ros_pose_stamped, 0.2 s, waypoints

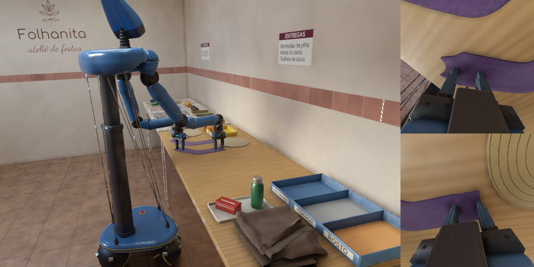R 599 -231 15, 0 0 -100, 97 -25 0, 45. L 364 -47 14, 0 0 -100, 35 -94 0, 45. Base. Camera -695 -1829 720, 55 79 -28, 81 -58 -4
right_pose: {position: {x: 0.5986, y: -0.2315, z: 0.0146}, orientation: {x: 0.790, y: 0.614, z: 0.001, w: 0.001}}
right_gripper: {position: 0.0454}
left_pose: {position: {x: 0.3642, y: -0.0465, z: 0.0143}, orientation: {x: -0.984, y: -0.179, z: -0.001, w: 0.000}}
left_gripper: {position: 0.0451}
base: {forward: 0.0000, left: 0.0000, turn_left: 0.000}

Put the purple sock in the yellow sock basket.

right_pose: {position: {x: 0.5979, y: -0.2310, z: 0.0093}, orientation: {x: 0.790, y: 0.613, z: 0.000, w: 0.000}}
left_pose: {position: {x: 0.3644, y: -0.0466, z: 0.0100}, orientation: {x: -0.984, y: -0.179, z: 0.000, w: 0.001}}
base: {forward: 0.0000, left: 0.0001, turn_left: 0.000}
